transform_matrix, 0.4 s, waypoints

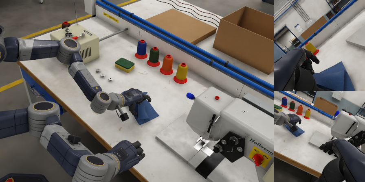R 589 -162 1041, -4 32 -95, 69 69 21, 96, tips 15 -12 123, 21 106 124, 4 106 125, -13 107 122, -28 104 102. L 672 219 896, 40 30 -86, -69 -52 -50, 49, tips 15 -3 125, 15 -90 125, 6 -43 74, -10 -40 66, -21 -39 60. Camera 607 -636 1745, 3 75 -66, 100 1 6
right matrix: -0.721 0.692 -0.041 0.589 0.646 0.692 0.323 -0.162 0.252 0.207 -0.945 1.041; gripper: 0.096; thumb: 0.015 -0.012 0.123; index: 0.021 0.106 0.124; middle: 0.004 0.106 0.125; ring: -0.013 0.107 0.122; little: -0.028 0.104 0.102
left matrix: 0.598 -0.694 0.401 0.672 -0.802 -0.515 0.303 0.219 -0.003 -0.503 -0.864 0.896; gripper: 0.049; thumb: 0.015 -0.003 0.125; index: 0.015 -0.090 0.125; middle: 0.006 -0.043 0.074; ring: -0.010 -0.040 0.066; little: -0.021 -0.039 0.060

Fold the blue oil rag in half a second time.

left matrix: 0.598 -0.694 0.401 0.708 -0.802 -0.516 0.302 0.241 -0.003 -0.502 -0.865 0.919; gripper: 0.048
